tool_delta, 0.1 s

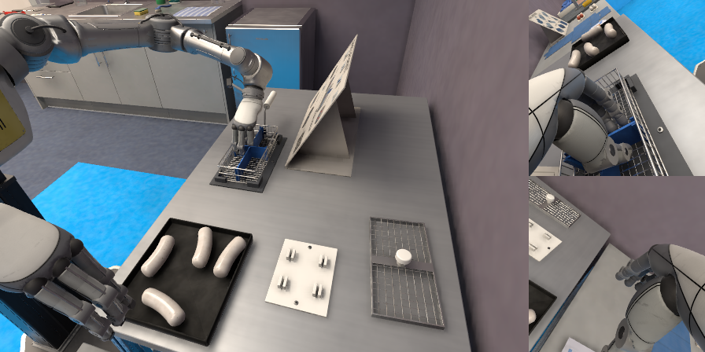R -242 325 197, 0 100 0, 96 0 -29, 104, tips 9 -10 133, 25 112 135, 7 113 135, -11 113 131. L -104 540 804, -8 99 -7, 24 9 97, 22, tips 15 -31 134, 26 -70 135, 7 -70 135, -11 -43 71. Base. Camera 583, -4 63 77, 100 7 0

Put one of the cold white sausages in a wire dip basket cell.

R500500500500500500500 L500499492500500500501t500500500i500500500m500500500r500500500 B500500500
